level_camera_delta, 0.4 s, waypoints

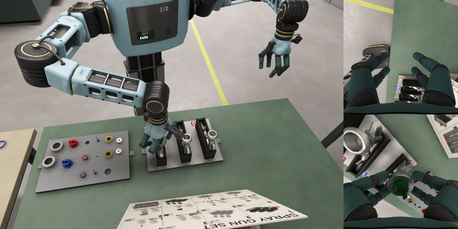R -38 593 372, 0 100 0, -57 0 -82, 39, tips 19 -27 111, 19 28 112, -19 28 112, -19 -28 112. L 408 500 665, 2 100 -9, 31 -9 -95, 49, tips 19 33 131, 19 -33 131, -19 -33 131, -19 33 131. Base. Camera 715, 1 77 64, 100 -1 0

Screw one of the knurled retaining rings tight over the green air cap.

R499500500500391500501t500500500i500500500m500500500r500500500 L500500500500500500501t500501500i500499500m500499500r500500500 B500500500
